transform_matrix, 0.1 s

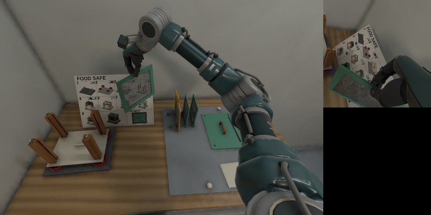R 634 -204 400, 1 1 -100, 95 31 1, 0, tips 15 40 124, 22 54 125, 8 54 124, -10 43 56, -22 42 50. Base. Head -29 44. Camera 126 -44 724, 63 -34 -70, -48 -88 0
matrix: -0.306 0.952 0.009 0.634 0.952 0.306 0.009 -0.204 0.006 0.011 -1.000 0.400; gripper: 0.000; thumb: 0.015 0.040 0.124; index: 0.022 0.054 0.125; middle: 0.008 0.054 0.124; ring: -0.010 0.043 0.056; little: -0.022 0.042 0.050
base: 0.000 0.000 0.000
head: -0.504 0.772

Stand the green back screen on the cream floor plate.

matrix: -0.189 0.982 0.014 0.635 0.982 0.189 0.007 -0.181 0.004 0.015 -1.000 0.402; gripper: 0.001; thumb: 0.020 0.078 0.102; index: 0.019 0.034 0.115; middle: 0.004 0.037 0.114; ring: -0.011 0.043 0.056; little: -0.021 0.041 0.051
